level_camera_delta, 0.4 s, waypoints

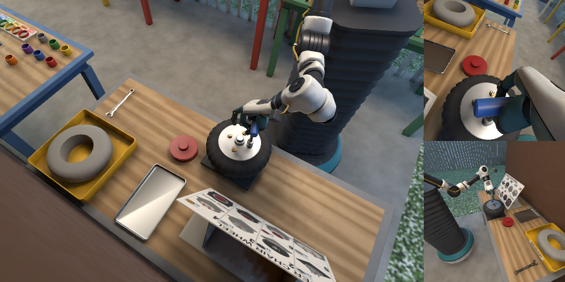R 104 678 431, -14 96 -24, -77 5 63, 7, tips 18 48 115, 20 34 80, 4 106 126, -10 36 60, -23 38 54. Base. Camera 887, -1 86 51, 100 1 0

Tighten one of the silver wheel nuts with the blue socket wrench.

R500499503500522500493t505521487i499497498m500500500r500503498l502500501 B500500500
